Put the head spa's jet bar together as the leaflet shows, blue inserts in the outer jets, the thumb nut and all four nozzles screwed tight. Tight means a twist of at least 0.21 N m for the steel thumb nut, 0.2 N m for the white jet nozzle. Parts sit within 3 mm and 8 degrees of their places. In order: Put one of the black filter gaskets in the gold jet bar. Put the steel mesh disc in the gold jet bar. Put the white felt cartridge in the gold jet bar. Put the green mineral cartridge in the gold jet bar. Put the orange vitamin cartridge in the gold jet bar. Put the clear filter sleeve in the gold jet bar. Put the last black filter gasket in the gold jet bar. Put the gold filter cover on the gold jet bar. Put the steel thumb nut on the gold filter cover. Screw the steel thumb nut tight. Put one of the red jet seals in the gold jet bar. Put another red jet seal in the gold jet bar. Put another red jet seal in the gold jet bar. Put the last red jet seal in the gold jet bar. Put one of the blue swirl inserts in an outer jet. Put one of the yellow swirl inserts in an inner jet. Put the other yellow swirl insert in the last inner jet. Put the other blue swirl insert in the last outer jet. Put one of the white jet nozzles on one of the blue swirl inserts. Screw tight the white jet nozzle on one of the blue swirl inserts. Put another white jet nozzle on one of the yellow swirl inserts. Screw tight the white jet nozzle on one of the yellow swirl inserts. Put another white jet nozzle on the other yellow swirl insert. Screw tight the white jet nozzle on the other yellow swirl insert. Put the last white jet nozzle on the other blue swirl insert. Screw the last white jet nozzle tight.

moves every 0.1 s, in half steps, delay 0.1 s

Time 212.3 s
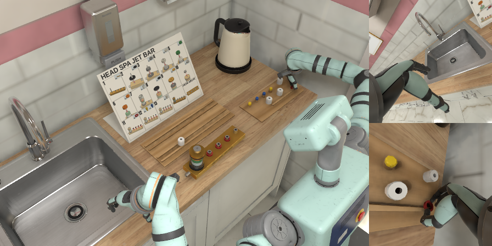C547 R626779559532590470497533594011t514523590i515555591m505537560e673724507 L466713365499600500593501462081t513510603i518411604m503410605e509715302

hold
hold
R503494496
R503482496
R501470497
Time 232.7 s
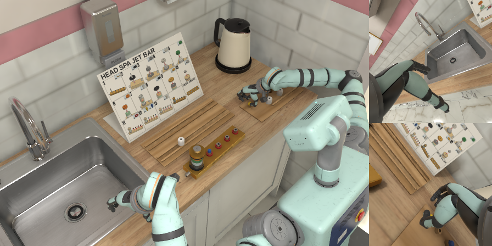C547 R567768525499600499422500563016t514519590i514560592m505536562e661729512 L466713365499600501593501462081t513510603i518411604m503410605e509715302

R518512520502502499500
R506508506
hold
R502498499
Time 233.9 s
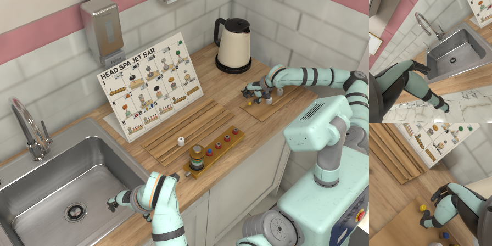C547 R572771530500600500424500565016t514519590i514560592m505536562e664729511 L466713365499600500593501462081t513510603i518411604m503410605e509715302

R500526504
R501526502t500503500i500497500
R502516499t500505500i500495500
Rt501504500
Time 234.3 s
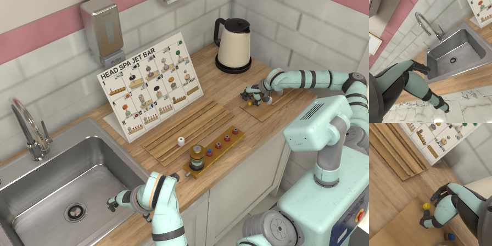C547 R571777531500600499424500565015t514520590i514559592m505536562e664732511 L466713365499600500593501462081t513510603i518411604m503410605e509715302

R502498499t501503500i501495500
Ri501495500
Rt500502500i501495500
Rt500502500i500495500
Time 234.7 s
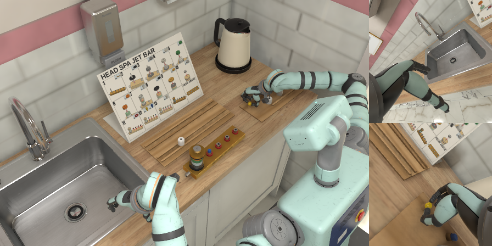C547 R571777531500600500424500565008t515524590i515553592m505536562e664732511 L466713365499600500593501462081t513510603i518411604m503410605e509715302

Rt500503500i500495500
Rt500498500i500499500
Rt500501499i501498498m500500499
Rt500504498i501496497m500500498
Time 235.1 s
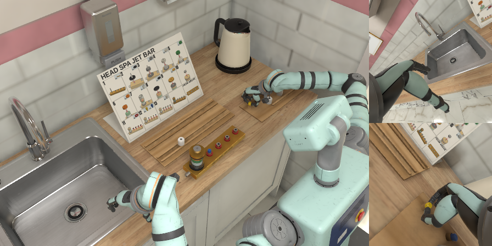C547 R571777531500600500424500565005t515525591i515549592m506536562e664732511 L466713365499600500593501462081t513510603i518411604m503410605e509715302

R500498500t501506498i501495497m500500497
Rm500500497
Rt501506498i501494498m500500497
Rm500500497
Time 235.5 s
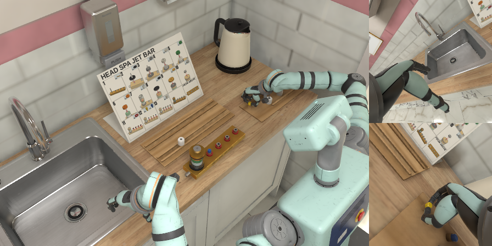C547 R571777532500600500424500565004t515526590i516548591m506536559e664732511 L466713365499600500593501462081t513510603i518411604m503410605e509715302

hold
Rm500500497
R501490497t501508497i501493496
R503480496m500500497
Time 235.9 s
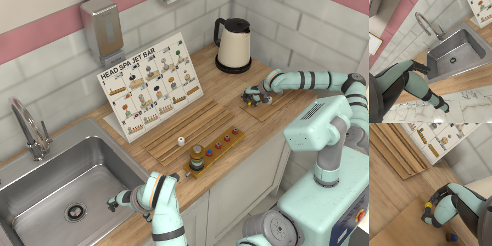C547 R571777532500600499424500565003t515526590i516548592m506536556e664732511 L466713365499600500593501462081t513510603i518411604m503410605e509715302

R501472497i501492496
R498468497t501508497m500501498
R490470483500496500500
R475476456500490500500
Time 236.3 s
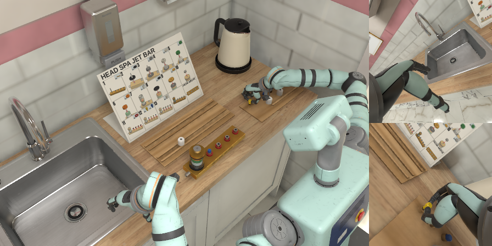C547 R570772531500600500424500565004t515526590i515548592m506537553e663730511 L466713365499600500593501462081t513510603i518411604m503410605e509715302

R464482436500486500500
R455484424500482500500
R452486419500478500500
R452486415498478501500
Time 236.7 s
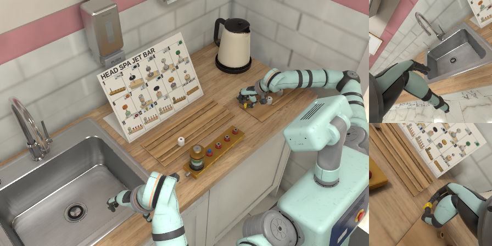C547 R562768516500600500416500555004t515526590i515548592m506537553e654731513 L466713365499600500593501462081t513510603i518411604m503410605e509715302

R449486414498478501500
R447488415500478500500
R447490415500478500500
R451486413498478501500
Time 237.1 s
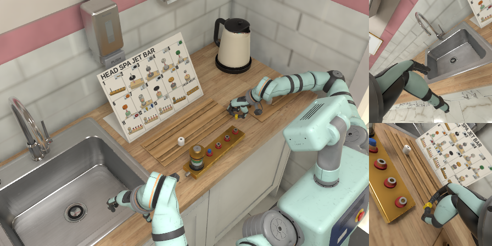C547 R551766500500600500409500542004t515526590i515548592m506537553e642731514 L466713365499600500593501462081t513510603i518411604m503410605e509715302

R453484412498480501500
R452488415500480500500
R457490428499480503500
R470492446499484503500
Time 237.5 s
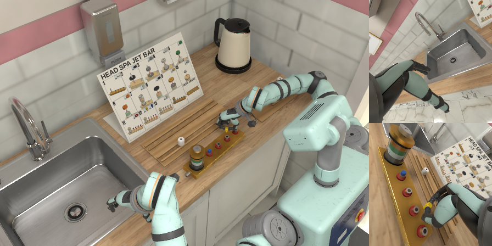C547 R540764480501600500404501527004t515526590i515548592m506537553e625731513 L466713365499600500593501462081t513510603i518411604m503410605e509715302

R481494462498488501500
R488500475
R494508485
R501516493
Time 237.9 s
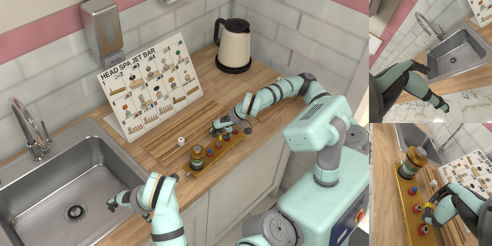C547 R534764471500600499402501518004t515526590i515548592m506537553e617731510 L466713365499600500593501462081t513510603i518411604m503410605e509715302

R503516498
hold
hold
hold
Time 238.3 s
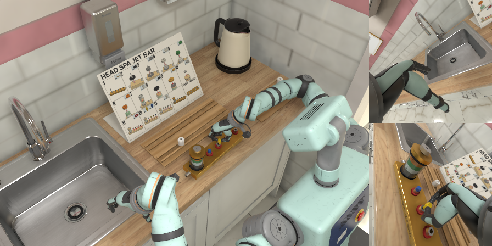C547 R533767470500600499402500518004t515526590i515548592m506537553e616733510 L466713365499600500593501462081t513510603i518411604m503410605e509715302

hold
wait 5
R501504502504500507500
R499510507504500511500
R501512506502500508500
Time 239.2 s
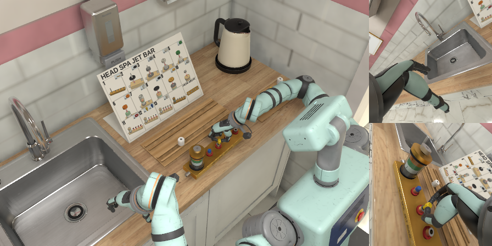C547 R533768471497600500402497518004t515526590i515548592m506537553e616734510 L466713365499600500593501462081t513510603i518411604m503410605e509715302

R504510503
R504506500
hold
hold
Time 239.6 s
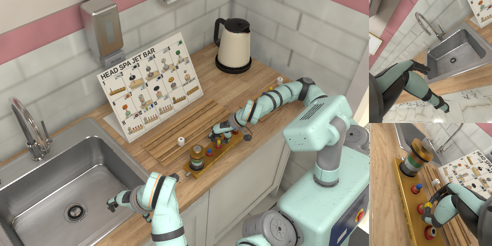C547 R533770471495600501402494518004t515527590i515548592m506537553e618737511 L466713365499600500593501462081t513510603i518411604m503410605e509715302

hold
hold
hold
R504496500
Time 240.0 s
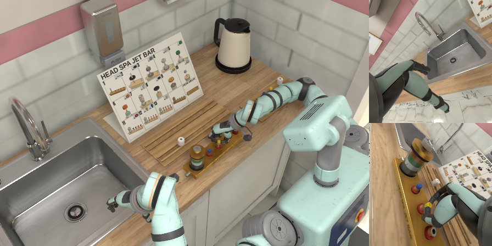C547 R533770471495600501402495518004t515527590i515548592m506537553e618737511 L466713365499600500593501462081t513510603i518411604m503410605e509715302

hold
hold
R505500502
R505504502
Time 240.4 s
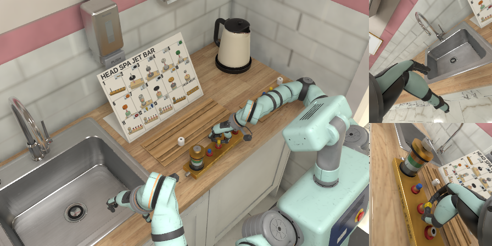C547 R533770472495600501402494518004t515527590i515548592m506537553e618737511 L466713365499600500593501462081t513510603i518411604m503410605e509715302

R503506501
R503506501t500506498i502493497
R503504501t500502499i501498499
R503500501t500499500i500501500
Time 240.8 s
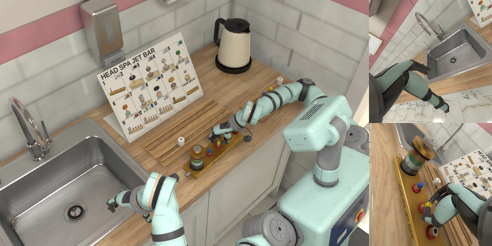C547 R533772472495600501402495518003t515527590i516548592m506537553e618738511 L466713365499600500593501462081t513510603i518411604m503410605e509715302

Rt500498500i499501500
Rt500498500i499502500
Rt500497500i499502499
Rt499494501i499507499m500500501
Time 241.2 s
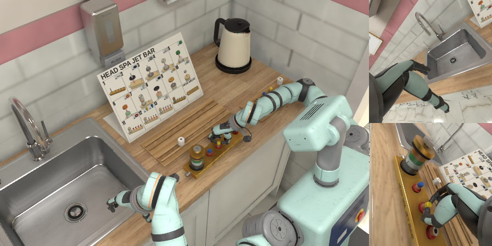C547 R533772472495600501402495518007t515524590i515551592m506537553e618738511 L466713365499600500593501462081t513510603i518411604m503410605e509715302

Rt499494500i499508499m500499505
Rt499497500m500500505
R504494500m500500505
R504476500t500501500m500500505
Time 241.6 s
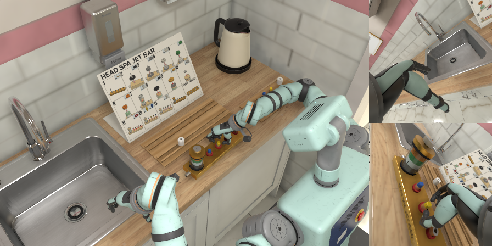C547 R533772472495600501402495518016t514519591i514558591m506537557e618738511 L466713365499600500593501462081t513510603i518411604m503410605e509715302

R506458503500502500500
R523458524500508500500m500500503
R542466545500516500500e546482513
R556472563499524498500
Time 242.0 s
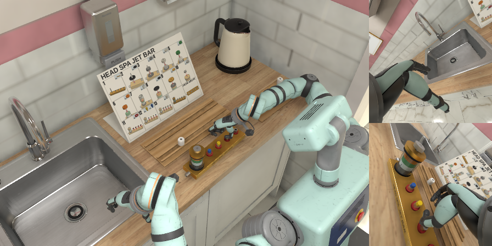C547 R536765475495600501403494522015t514520591i514559591m506537562e621733512 L466713365499600501593501462081t513510603i518411604m503410605e509715302

R563476575499528498500t500499500i500501500
R565480578499528498500
R565488578499528498500
R564490577499528498500
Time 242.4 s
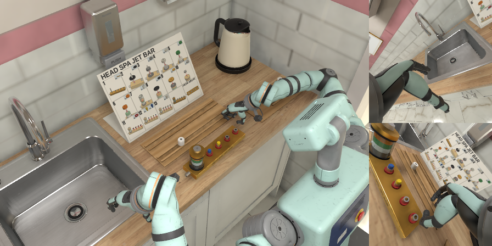C547 R549760492495600501409495542016t514519591i514560591m506537562e637728514 L466713365499600500593501462081t513510603i518411604m503410605e509715302

R566492576499528498500
R566494577499530498500
R565496578499528498500
R564498577499528498500
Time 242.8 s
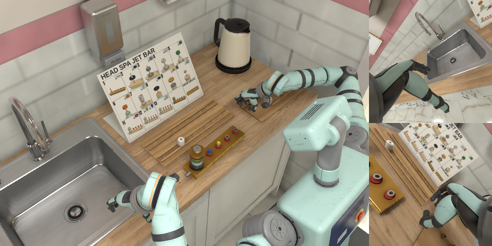C547 R563759509496600501421497561017t514519591i514560591m506537562e654725513 L466713365499600501593501462081t513510603i518411604m503410605e509715302

R564504577501528497500
R561508580501528497500
R560510581499528498500
R560514581499528498500
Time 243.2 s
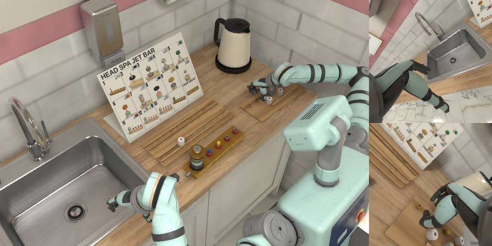C547 R579761529498600500437498578017t514519591i514560591m506537562e669722508 L466713365499600501593501462081t513510603i518411604m503410605e509715302

R561518580499528498500
R562520578502530499500
R561520576502530499500
R554518568499526498500
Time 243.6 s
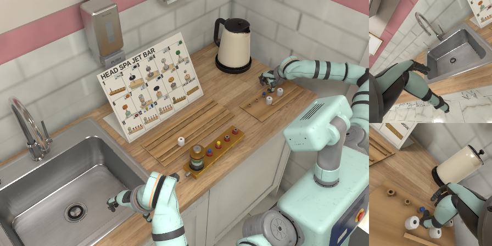C547 R590765545498600500454499589017t514519591i514560591m506537562e674721506 L466713365499600500593501462081t513510603i518411604m503410605e509715302

R548516556499524498500
R531518535502514499500
R516518516
R507510505
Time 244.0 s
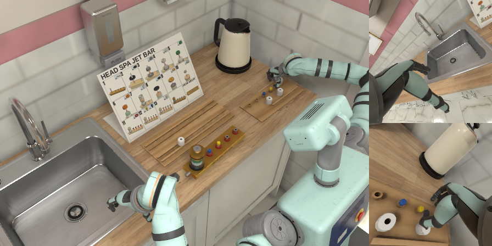C547 R599771556499600500466500594017t514519591i514560591m506537562e677722505 L466713365499600500593501462081t513510603i518411604m503410605e509715302

hold
hold
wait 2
R499496498
R498496497
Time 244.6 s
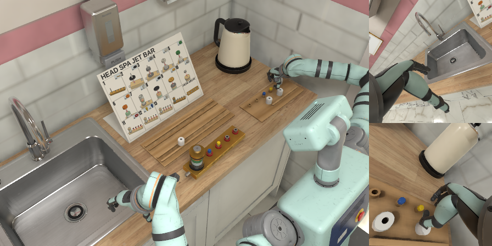C547 R599771556499600500466500594017t514519591i514560591m506537562e677722504 L466713365499600500593501462081t513510603i518411604m503410605e509715302

hold
hold
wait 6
R500510496
R498524492
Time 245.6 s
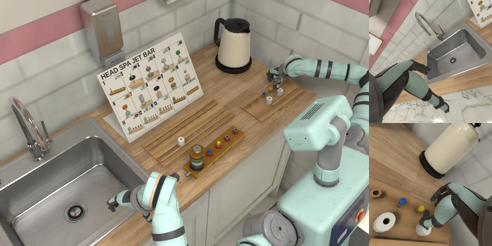C547 R599771556499600500466500594017t514519591i514560591m506537562e676723505 L466713365499600500593501462081t513510603i518411604m503410605e509715302

R499526494
R501522497t500503500i500498500
R501512497t500505500i500495500
hold
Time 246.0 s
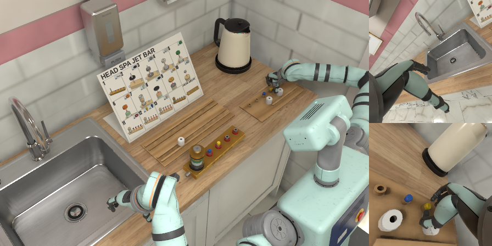C547 R598777555499600500466500594016t514519591i514559591m506537562e676724505 L466713365499600500593501462081t513510603i518411604m503410605e509715302

Ri500495500
Rt500502500i500495500
Ri500495500
Rt500502500i500495500
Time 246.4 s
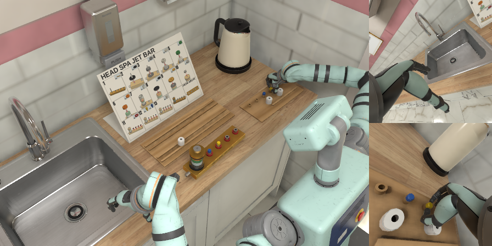C547 R598777555499600500466500594008t514524591i515553591m506537562e676725505 L466713365499600500593501462081t513510603i518411604m503410605e509715302

Rt500503500i500495500
Rt500503500i500499500
R502496499t500500499i500499499
R501486497t501502498i501496498m500500499
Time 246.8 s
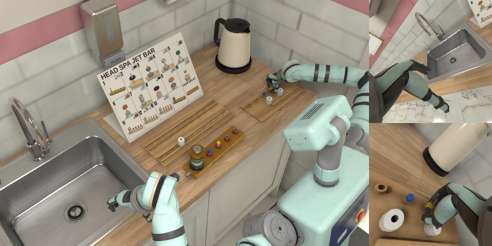C547 R598777555499600500466500594005t514526591i515550592m506537562e676725505 L466713365499600500593501462081t513510603i518411604m503410605e509715302

R500476496t501505497i502493496m500500497
R498470497t501507497
R496468493t501508497i501492496m500500497
R483472478500492500500m500500497
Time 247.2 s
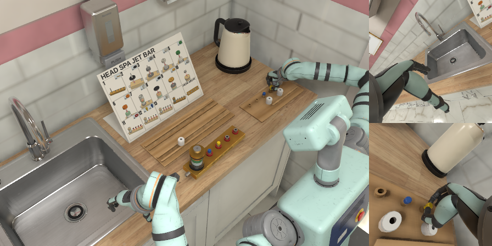C547 R598773554499600500466500594004t515526590i516549591m506537560e676723505 L466713365499600500593501462081t513510603i518411604m503410605e509715302

R467478457500484500500
R454484439500476500500m500500497
R447488426498468501500
R444490421498466501500
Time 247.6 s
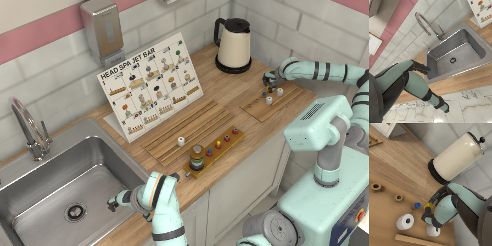C547 R591769546499600500456500590004t515527590i515549591m506537557e674723506 L466713365499600500593501462081t513510603i518411604m503410605e509715302

R441492420500466500500m500500498
R440492419500466500500
R443490415498466501500
R445490414498468501500m500501498
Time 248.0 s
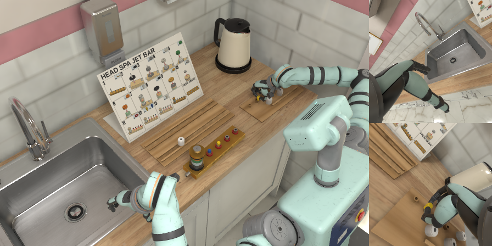C547 R578768528500600500434500575004t515527590i515549591m506537554e668725509 L466713365499600500593501462081t513510603i518411604m503410605e509715302

R443488415498468501500e450508517
R443488420500466500500
R442488422500466500500
R440490421498468501500
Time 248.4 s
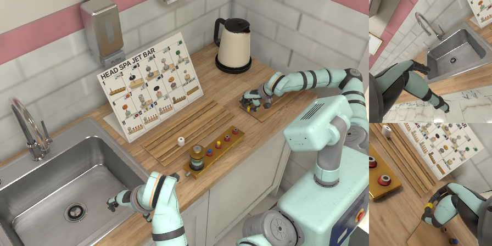C547 R563765508500600500415500553004t515527590i515549591m506538552e653728513 L466713365499600500593501462081t513510603i518411604m503410605e509715302

R439492420498468501500
R441494420498468501500
R449494426498470501500
R461494439498474501500
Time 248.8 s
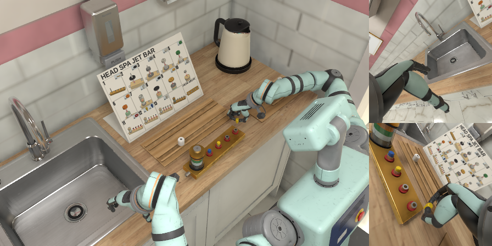C547 R551764492500600499406501534004t515527590i515549591m506538552e640730514 L466713365499600500593501462081t513510603i518411604m503410605e509715302

R472496454499478503500
R481498470501486502500
R486502480
R493510488
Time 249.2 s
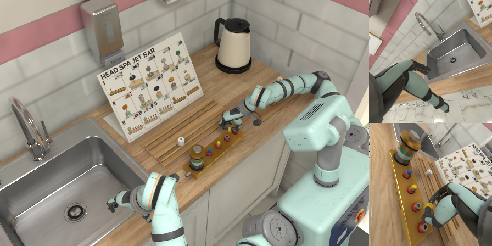C547 R543764482500600500402500518004t515527590i515549591m506538552e630732514 L466713365499600500593501462081t513510603i518411604m503410605e509715302

R500514496498500501500
R502508499
hold
hold
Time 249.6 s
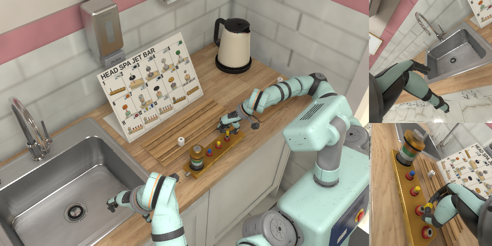C547 R542767480500600499402500518004t515527590i515549591m506538552e629733513 L466713365499600500593501462081t513510603i518411604m503410605e509715302

hold
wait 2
R505498502
hold
hold
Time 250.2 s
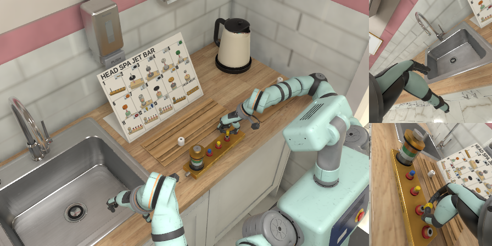C547 R542767480500600499402500518004t515527590i515549591m506538552e629734513 L466713365499600500593501462081t513510603i518411604m503410605e509715302

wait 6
R502504499
R502510499
R502510499
R502508499
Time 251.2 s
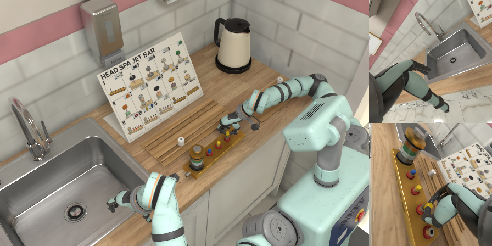C547 R542768480500600499402500518004t515527590i515549591m506538552e629734513 L466713365499600500593501462081t513510603i518411604m503410605e509715302

hold
R504500500
hold
hold
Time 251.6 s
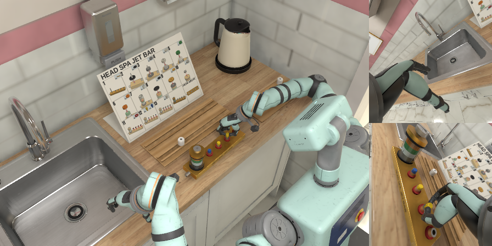C547 R542770480500600499402500518004t515527590i515549591m506538552e629735513 L466713365499600500593501462081t513510603i518411604m503410605e509715302

R503500501
R503504501
R504506500
R504506500t500505498i501494497
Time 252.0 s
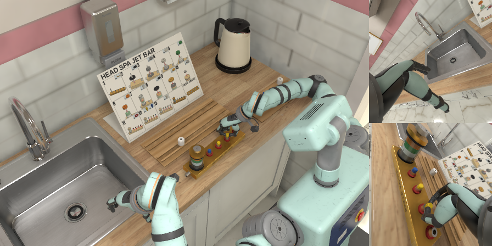C547 R542771480500600499402500518004t515527590i515549591m506538552e629736513 L466713365499600500593501462081t513510603i518411604m503410605e509715302

Rt500502499i500498499
R503498501t500499500i500501500
Rt500498500
Rt500498500i500502500
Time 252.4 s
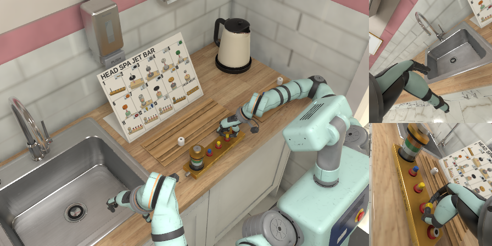C547 R542772480500600499402500518005t515526590i515549592m506538552e629737513 L466713365499600500593501462081t513510603i518411604m503410605e509715302

Rt500497500i500502500
Rt499494501i499508500m500500502
Ri499508500m500499505
Rt499498500
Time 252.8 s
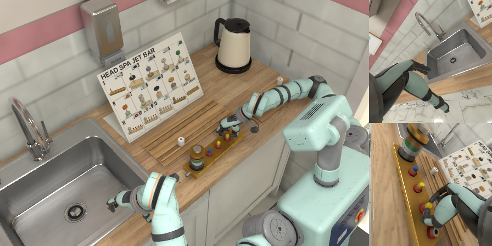C547 R542772480500600499402500518013t514521591i515555592m506538553e629737513 L466713365499600500593501462081t513510603i518411604m503410605e509715302

R503494498m500500505
R504474500m500500505
R508456507
R524464535500504500500m500499503
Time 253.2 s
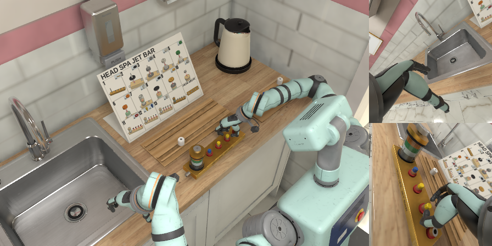C547 R542770480500600499402500518015t514520591i514559592m506537559e629735513 L466713365499600500593501462081t513510603i518411604m503410605e509715302

R543482563500508500500t500499500i500501500
R559496580500510500500
R566500585500510500500
R563502588500510500500
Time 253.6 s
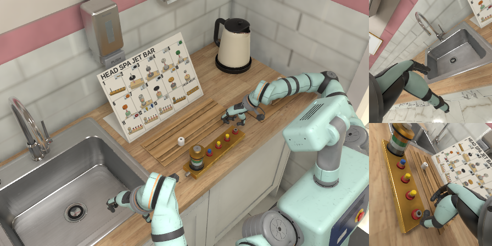C547 R550765492500600499403500523016t514519591i514559592m506536562e642732514 L466713365499600501593501462081t513510603i518411604m503410605e509715302

R559506588500510500500
R559504588502510499500
R561502587502510499500
R562502586502510499500
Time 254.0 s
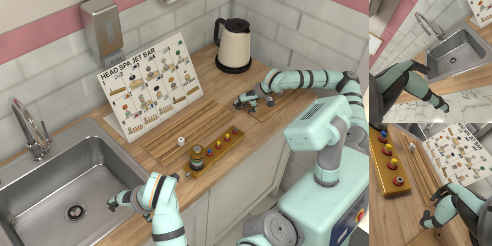C547 R563767512500600499405500530016t514519591i514560592m506536562e659730512 L466713365499600501593501462081t513510603i518411604m503410605e509715302

R563502584500510500500
R569502583500510500500
R570502580502510499500
R562500573502510499500
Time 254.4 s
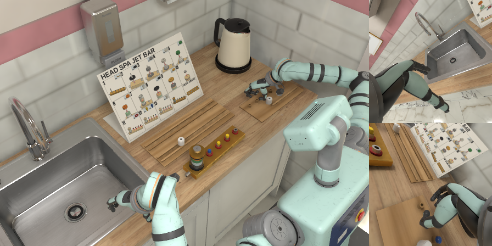C547 R580768534499600499407500538016t514519591i514560592m506536562e674727507 L466713365499600500593501462081t513510603i518411604m503410605e509715302

R551502566500510500500
R534508548
R519514526
R510508510
